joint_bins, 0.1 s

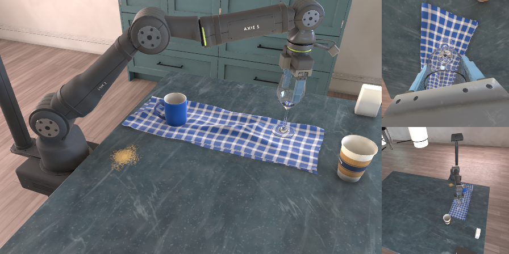R joints -21 54 26 0 101 -6, 694 254 193, -1 -1 -100, 45 -89 0, 80. Camera 722 -646 675, -29 76 -58, 94 35 -1

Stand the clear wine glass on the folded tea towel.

128 129 127 128 128 128 165
